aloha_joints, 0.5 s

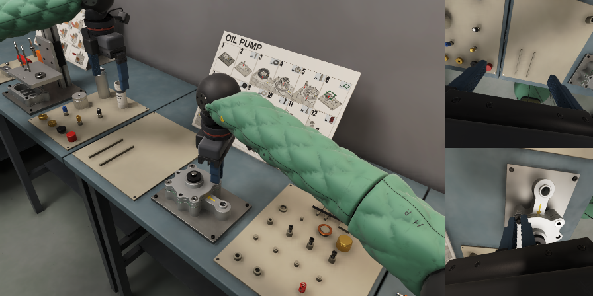R joints 95 31 -89 108 -85 92 148, 703 -5 855, 0 0 -100, -94 -35 0, 9. L joints 97 62 -77 110 100 -107 50, 698 361 983, -1 0 -100, 0 -100 0, 110. Torso joints 456. Base. Camera 251 -380 1388, 62 50 -61, 64 -77 3
[1.692, 1.074, -1.345, 1.920, 1.738, -1.863, 0.879, 1.00, 1.663, 0.535, -1.558, 1.890, -1.484, 1.600, 2.575, 0.08, 0.456, 0.000, 0.000, 0.000]

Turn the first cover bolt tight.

[1.692, 1.075, -1.345, 1.921, 1.738, -1.863, 0.879, 1.00, 1.663, 0.535, -1.558, 1.891, -1.484, 1.601, 2.575, 0.22, 0.456, 0.000, 0.000, 0.000]
